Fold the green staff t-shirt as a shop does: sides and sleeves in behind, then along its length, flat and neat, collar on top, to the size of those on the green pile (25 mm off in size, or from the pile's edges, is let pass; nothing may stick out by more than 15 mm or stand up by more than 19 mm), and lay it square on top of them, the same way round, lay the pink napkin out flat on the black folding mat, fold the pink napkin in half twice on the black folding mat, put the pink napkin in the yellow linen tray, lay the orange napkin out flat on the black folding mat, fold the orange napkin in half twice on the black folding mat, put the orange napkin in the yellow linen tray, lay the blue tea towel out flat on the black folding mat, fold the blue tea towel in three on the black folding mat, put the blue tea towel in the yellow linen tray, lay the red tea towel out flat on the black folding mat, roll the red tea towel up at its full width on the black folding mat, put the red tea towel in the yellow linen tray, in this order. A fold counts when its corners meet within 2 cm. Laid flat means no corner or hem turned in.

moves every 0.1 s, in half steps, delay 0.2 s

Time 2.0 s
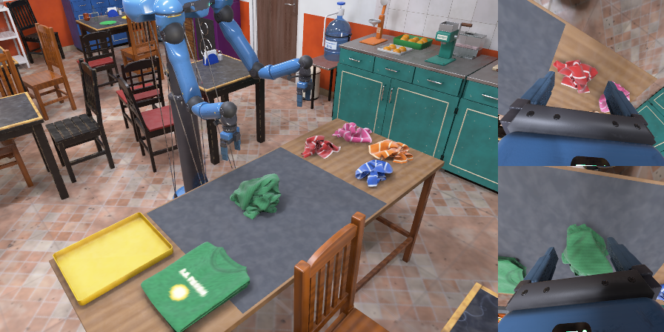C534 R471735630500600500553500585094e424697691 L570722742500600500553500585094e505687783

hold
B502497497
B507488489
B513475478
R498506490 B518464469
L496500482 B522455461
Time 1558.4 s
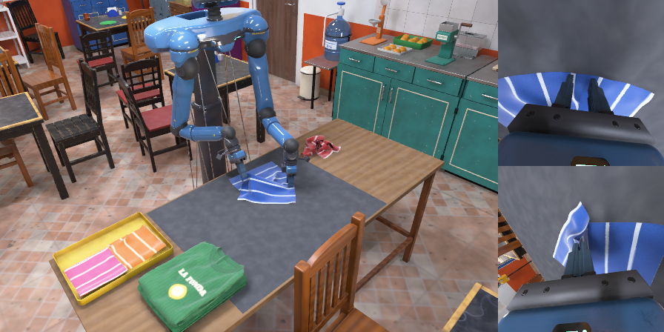C534 R485770631532585458449553568003e398732696 L543790641500600499508499400030e517727716

hold
hold
L500508502502500500509
hold
hold
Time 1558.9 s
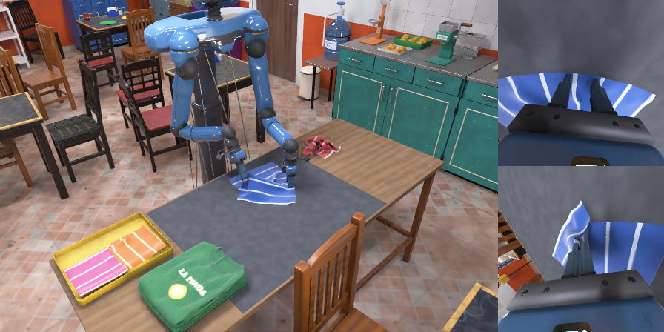C534 R485770631532585458449553568003e398732696 L543790641500600499508499400038e517728716

hold
hold
hold
L500506500502500502506
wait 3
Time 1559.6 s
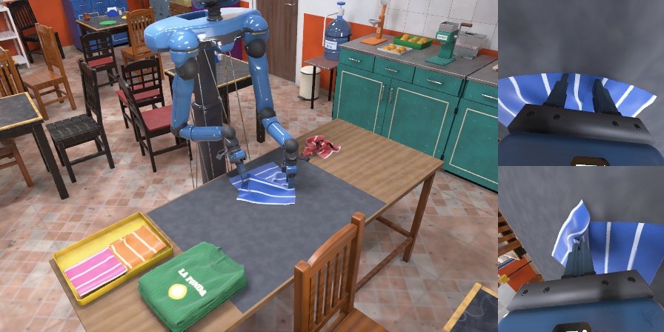C534 R485770631532585458449553568003e398732696 L543790641500600499508499400046e517728716

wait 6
L500502500
L500494500
L500490500
L500486498500500500505
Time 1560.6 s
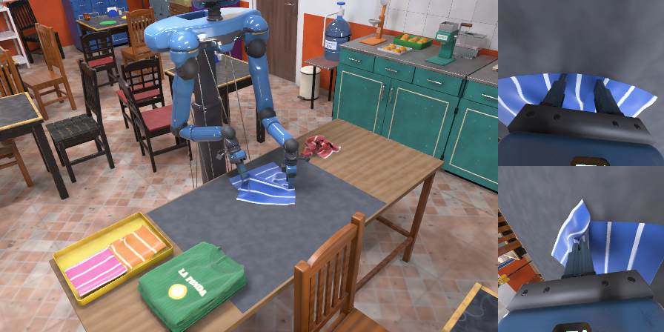C534 R485770631532585458449553568003e398732696 L543790641500600499508499400052e517728716

L498490492
L498496482500500500510
L498500476
L498502478
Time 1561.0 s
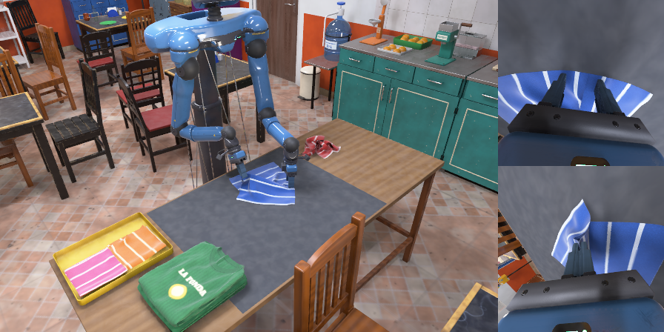C534 R485770631531585458449552568003e398732696 L543788639500600500508500400061e517727716

L498502486
L500506496
L500510500
L500512502
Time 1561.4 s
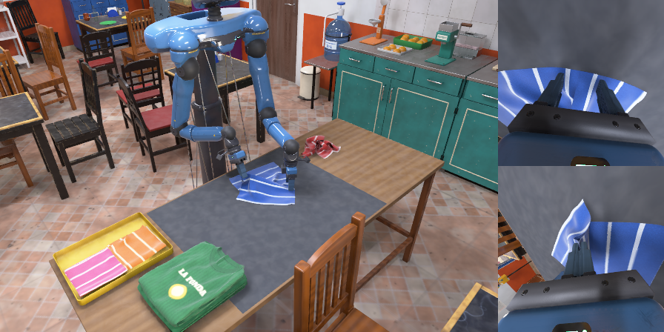C534 R485770631531585458449552568003e398732696 L543789635500600500508500400062e517725711

L500510500
L500508500500500500506
hold
hold
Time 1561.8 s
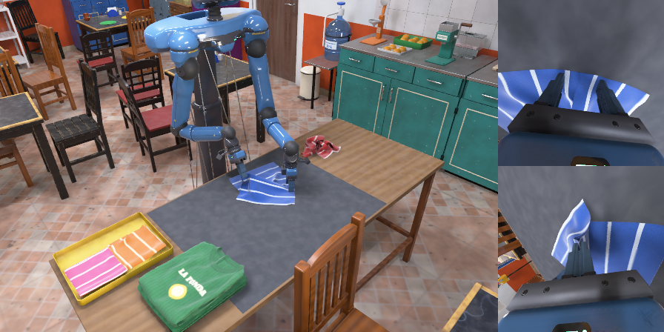C534 R485770631532585458449553568003e398732696 L543791635500600500508500400062e518725711

hold
hold
hold
L500506502502500500506
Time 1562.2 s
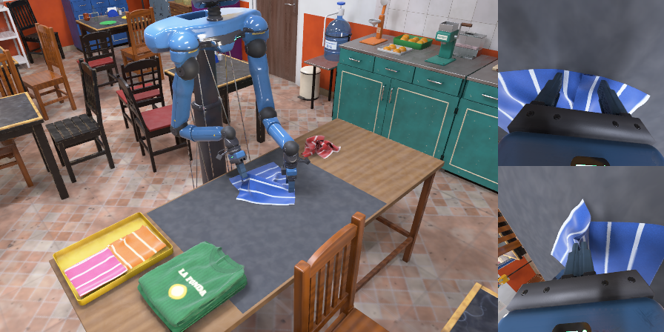C534 R485770631532585458449553568003e398732696 L543791635500600499508499400068e518725711

hold
L500506502500500500507
hold
L500506502500500500506
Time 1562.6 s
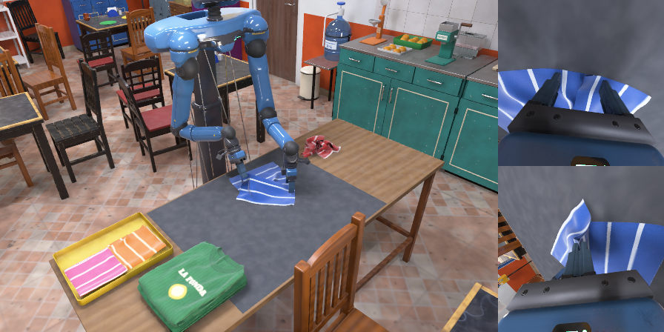C534 R485770631532585458449553568003e398732696 L543791635500600500508500400080e518725711

hold
L500506502500500500506
hold
hold
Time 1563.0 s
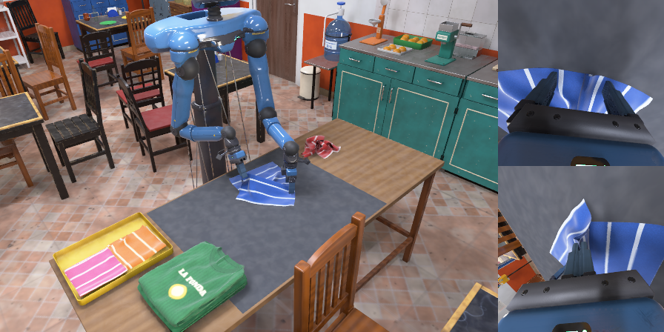C534 R485770631532585458449553568003e398732696 L543791635500600500508500400091e518725711

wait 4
L500498502
L500490502
L500484500
L500484500
L500490502
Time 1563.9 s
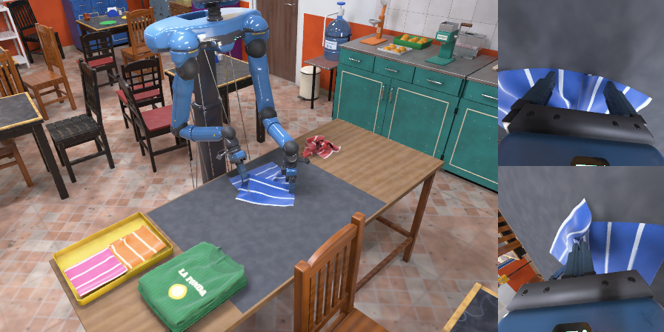C534 R485770631531585458449552568003e398732696 L543790635500600500508500400092e517725711

L500496500
hold
hold
L500498496500502500485
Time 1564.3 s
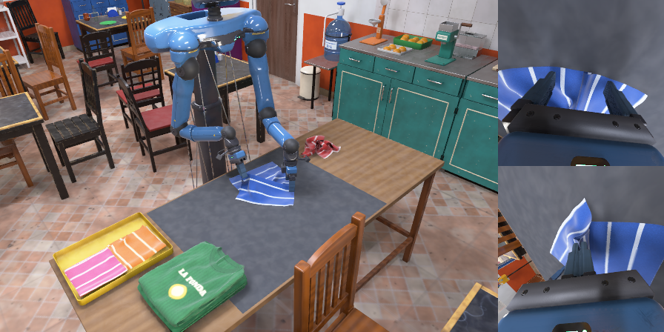C534 R485770631532585458449553568003e398732696 L543787635500600500508500400092e517725711

L500494492500504500470
L498492488
L496492484500502500460
L496494486500504500471
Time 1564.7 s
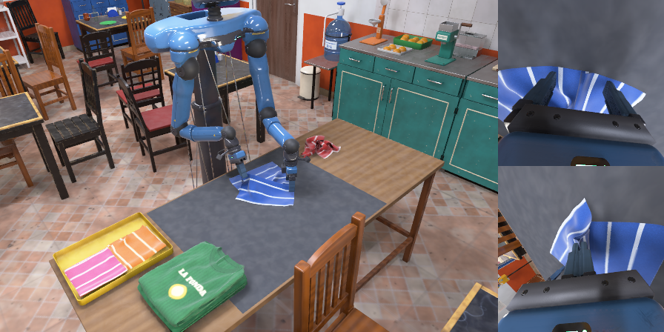C534 R485770631531585458449552568003e398732696 L543787634500600500506500400082e518725711

L498496490
L500502494
L500510498
L500518502
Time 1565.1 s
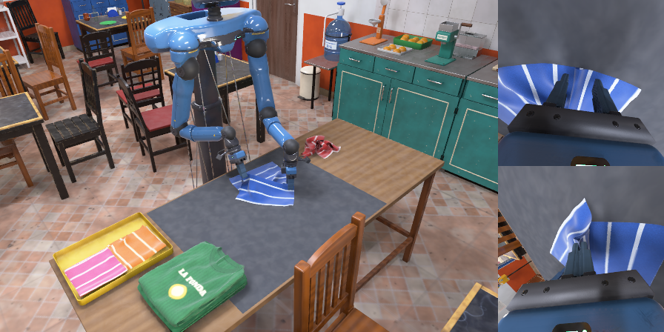C534 R485770631531585458449552568003e398732696 L542786631500600500504500400046e518723708

L500522502
L500522500
L500516500500500500508
L500508500
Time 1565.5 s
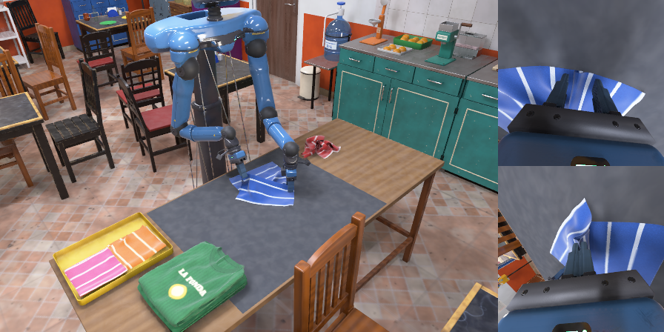C534 R485770631531585458449552568003e398732696 L542790631500600500505500400046e518723707

hold
hold
L500506502500500500509
L500506498
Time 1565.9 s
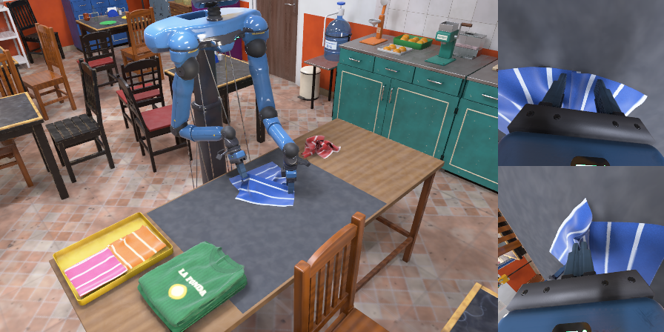C534 R485770631532585458449553568003e398732696 L542791631500600500504500400054e518722707

L500506494500500502508
L500506492
L500506492500500500508
L500508490
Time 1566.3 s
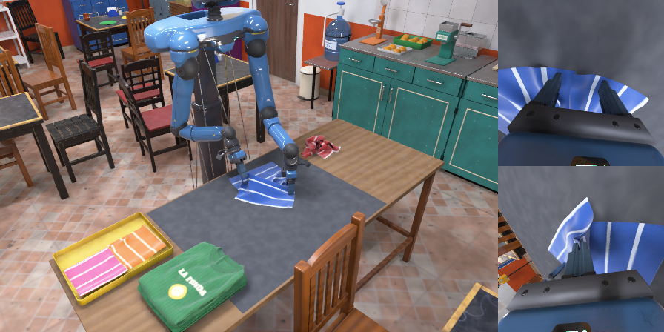C534 R485770631532585458449553568003e398732696 L542791630500600500504500400070e518722706

L500508490500500500508
L500506492
L500506492500500500508
L500506490
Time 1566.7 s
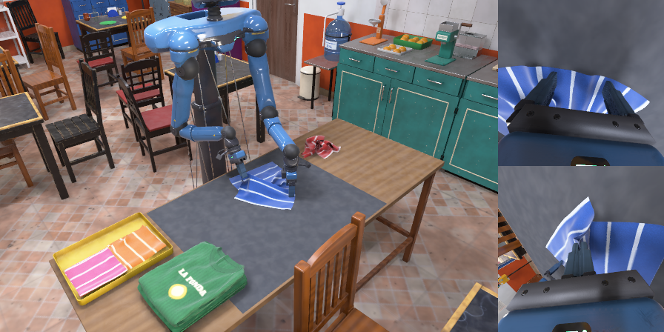C534 R485770631532585458449553568003e398732696 L542791628500600500504500400086e519720704

L502506492
L502506492
L502506492
L500506494
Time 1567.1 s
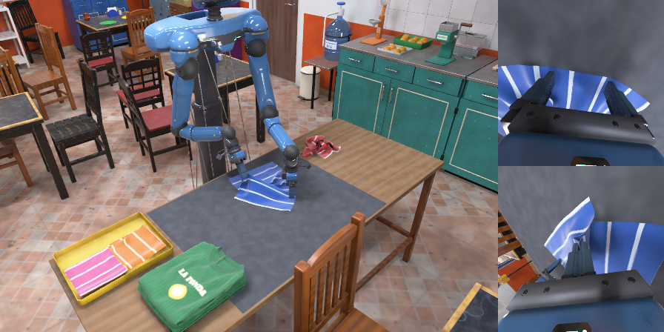C534 R485770631532585458449553568003e398732696 L542791626500600500504500400094e519719702

hold
hold
L502502500
L502496500
L502488500
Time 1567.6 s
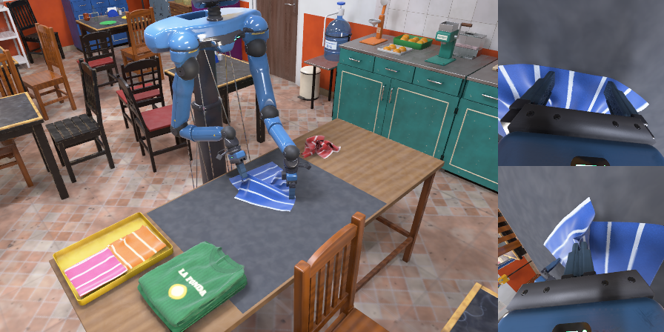C534 R485770631532585458449553568003e399732696 L542791625500600500504500400094e519718701

L502482500
L500482502
L498488502
hold
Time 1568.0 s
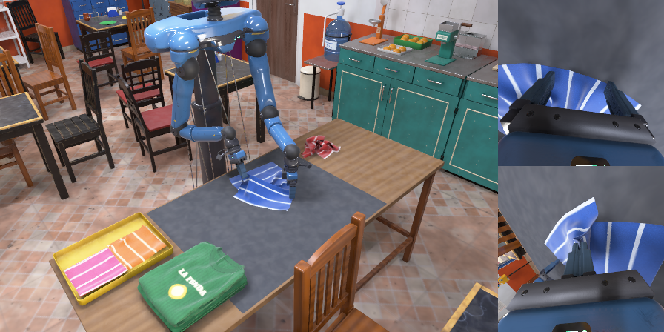C534 R485770631531585458449552568003e398732696 L543789625500600500504500400094e519719701

hold
hold
hold
hold
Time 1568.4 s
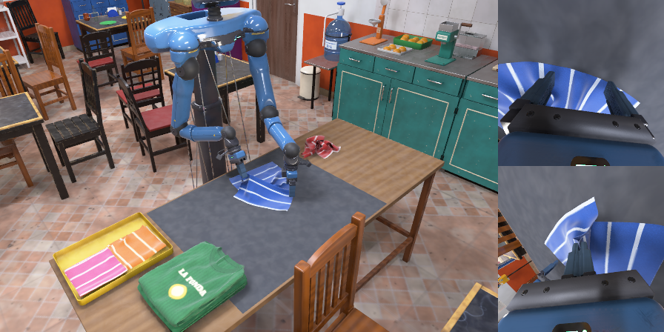C534 R485770631532585458449552568003e398732696 L542787625500600500504500400094e519719701

hold
L500500500500506500485
L498500500500510500469
L498500500500512500500
L496500500500512500460
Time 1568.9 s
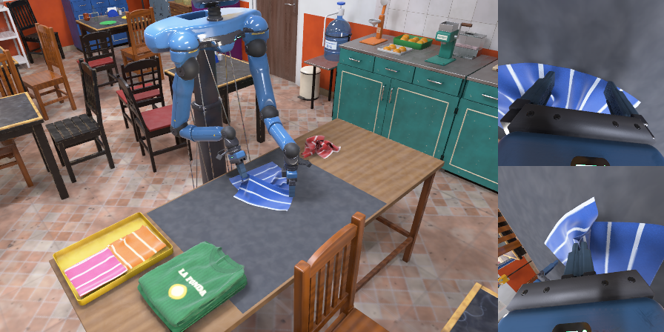C534 R485770631532585458449552568003e398732696 L542787625500600500501500400094e519719701

L498500502500512500460
L498502502500512500468
L500506500
L500510500
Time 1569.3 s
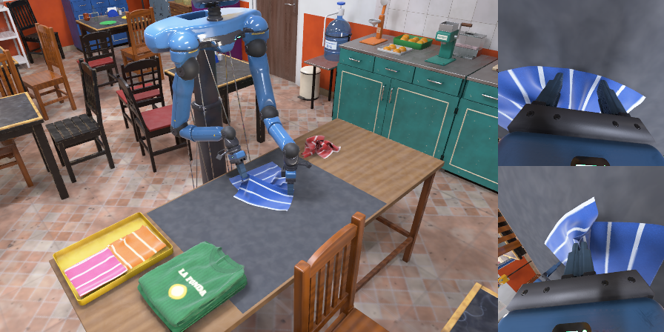C534 R485770631532585458449552568003e398732696 L542787625500600500492500400059e519719701

L500514500
L500516500
L500514500
L500510500
